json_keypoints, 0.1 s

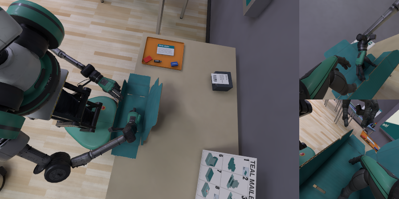R 446 -27 794, 2 5 -100, -7 100 5, 96, tips 15 -16 120, 24 104 125, 7 106 125, -10 40 66, -21 39 60. L 342 67 906, 58 -27 -77, -70 31 -64, 55, tips 15 -15 124, 23 -85 125, 6 -85 125, -10 -40 66, -21 -39 60. Base. Camera 538 -208 1756, -1 33 -94, 98 17 5
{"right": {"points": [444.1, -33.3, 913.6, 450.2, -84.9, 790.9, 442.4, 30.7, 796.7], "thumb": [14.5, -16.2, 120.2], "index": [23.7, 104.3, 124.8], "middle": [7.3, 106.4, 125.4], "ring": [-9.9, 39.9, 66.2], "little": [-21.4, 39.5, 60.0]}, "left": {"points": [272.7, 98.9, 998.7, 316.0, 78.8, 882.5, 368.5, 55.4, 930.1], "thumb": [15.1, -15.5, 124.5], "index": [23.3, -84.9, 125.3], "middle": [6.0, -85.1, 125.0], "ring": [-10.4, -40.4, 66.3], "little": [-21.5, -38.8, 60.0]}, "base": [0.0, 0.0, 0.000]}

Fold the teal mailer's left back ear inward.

{"right": {"points": [442.5, -32.1, 899.8, 447.1, -87.2, 779.6, 438.1, 24.0, 780.0], "thumb": [13.9, -16.1, 120.2], "index": [23.9, 106.0, 124.0], "middle": [9.3, 98.5, 127.4], "ring": [-10.0, 40.0, 66.7], "little": [-20.8, 39.2, 60.4]}, "left": {"points": [277.3, 149.5, 1010.9, 305.3, 125.5, 889.6, 362.1, 91.3, 936.8], "thumb": [15.2, -9.1, 124.3], "index": [23.3, -85.1, 125.3], "middle": [6.0, -85.2, 125.0], "ring": [-10.5, -40.4, 66.2], "little": [-21.0, -38.8, 60.3]}, "base": [-0.1, 0.0, 0.001]}
